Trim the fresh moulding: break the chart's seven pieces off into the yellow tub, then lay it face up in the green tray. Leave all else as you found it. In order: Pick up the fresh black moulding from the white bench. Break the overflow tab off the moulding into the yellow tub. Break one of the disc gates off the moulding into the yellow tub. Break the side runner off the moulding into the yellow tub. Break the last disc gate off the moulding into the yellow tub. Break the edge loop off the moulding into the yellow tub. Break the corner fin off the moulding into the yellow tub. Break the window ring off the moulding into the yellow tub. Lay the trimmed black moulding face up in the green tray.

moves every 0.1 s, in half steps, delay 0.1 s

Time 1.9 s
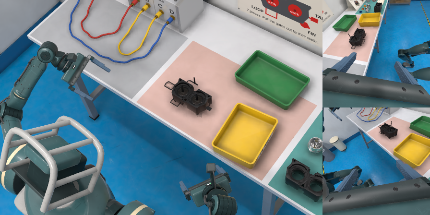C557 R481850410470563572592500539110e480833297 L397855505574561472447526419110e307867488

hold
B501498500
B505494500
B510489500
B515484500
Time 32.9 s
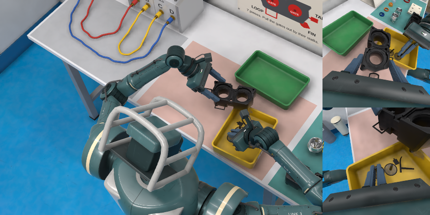C557 R508889467452570552574500567010e576859373 L503872499566572479470499405073e405872503

hold
R503488499500502500506 L503498499
R510466498500506500500e506478494 L507498499
R518454500502514501500 L517498502500496500500
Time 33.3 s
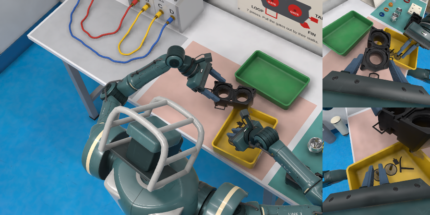C557 R508888467452570553574500567018e577859373 L503872499566572479470499405073e405872504

R523458508503524499500 L530500503501492498500
R527464512502530501532 L538500502499492497500
R530466516502532501500 L538500505498492499500
R531470519502534501500 L538498505500492500500
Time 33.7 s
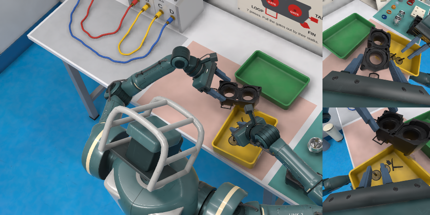C557 R512880468460570559582500557025e577854371 L508872499567572481474499404073e410872503

R531476523500534500500 L540496501501492498500
R533480527502532501500 L540498501501490498500
R533482527502532501500 L539500503500490500500
R532486529503532499500 L538500502500492500500
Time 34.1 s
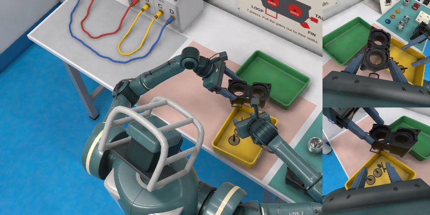C557 R520874473475569568594500534052e578852374 L516872499568572485480499402073e417871503

R532490529501532498500 L538498502499492497500e544512485
R530494525500534500500 L538498502499492497500e555528473
R527496521502534501500 L539502498500490500500e557528469
R521502520502528501500 L532500499500492500500e545520474
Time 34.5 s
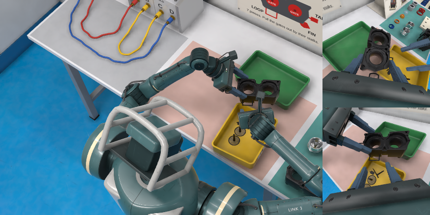C557 R528871479493568573599500510052e577852380 L525871500569572490486499401073e427873500

R517508518502520501500 L521500500501496498500e529510484
R511510513501514498500 L511498501501498498500e513504493
hold
hold
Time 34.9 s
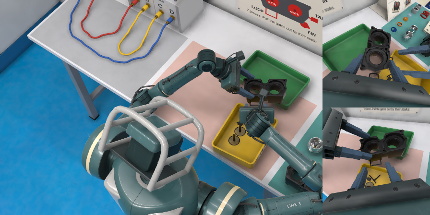C557 R533872483507567574599500490052e576853385 L531872500569572493491499400073e434876496

hold
hold
R503512515
R505522530e498506512
